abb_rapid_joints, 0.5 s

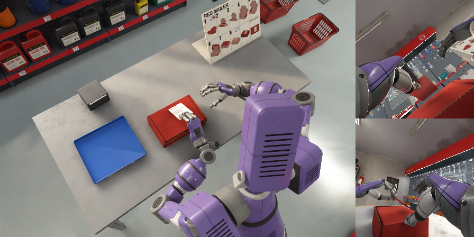R joints 79 66 -92 81 23 61 73, 481 -208 145, 11 90 -43, 52 32 79, 78, tips 15 0 124, 21 93 125, 4 93 125, -12 94 122. L joints 44 16 -73 113 111 70 -107, 471 -65 150, 91 -3 -42, -41 15 -90, 0, tips 16 -39 124, 22 -51 126, 4 -50 125, -13 -47 122. Torso joints 482. Base. Camera 89 331 1235, 32 -29 -90, -58 -81 6
T_ROB_R: MoveAbsJ [78.9,66.1,-92.0,80.9,23.0,60.9,73.5], vmax, fine, tool0;
T_ROB_R: g_MoveTo 78.3;
T_ROB_R: Set_thumb [15.1,0.0,124.1];
T_ROB_R: Set_index [20.9,93.4,125.2];
T_ROB_R: Set_middle [4.0,93.4,125.0];
T_ROB_R: Set_ring [-12.3,93.9,121.6];
T_ROB_L: MoveAbsJ [44.4,15.6,-73.0,112.6,111.1,70.0,-107.2], vmax, fine, tool0;
T_ROB_L: g_MoveTo 0.0;
T_ROB_L: Set_thumb [15.9,-39.2,123.9];
T_ROB_L: Set_index [21.6,-50.7,125.6];
T_ROB_L: Set_middle [3.9,-50.0,125.0];
T_ROB_L: Set_ring [-12.9,-47.1,121.6];
Set_torso [481.8];
Set_base [0.0,0.0,0.0];

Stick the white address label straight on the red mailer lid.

T_ROB_R: g_MoveTo 78.6;
T_ROB_R: Set_thumb [15.2,-0.1,124.0];
T_ROB_R: Set_index [20.9,93.5,125.2];
T_ROB_R: Set_middle [4.1,93.5,125.0];
T_ROB_R: Set_ring [-12.2,94.1,121.6];
T_ROB_L: MoveAbsJ [44.3,15.6,-73.1,111.8,110.7,69.8,-106.4], vmax, fine, tool0;
T_ROB_L: Set_thumb [14.9,-48.2,120.9];
T_ROB_L: Set_index [20.5,-42.8,122.5];
T_ROB_L: Set_middle [3.9,-49.4,124.7];
T_ROB_L: Set_ring [-12.5,-45.4,120.7];
Set_base [-0.2,-0.2,0.0];
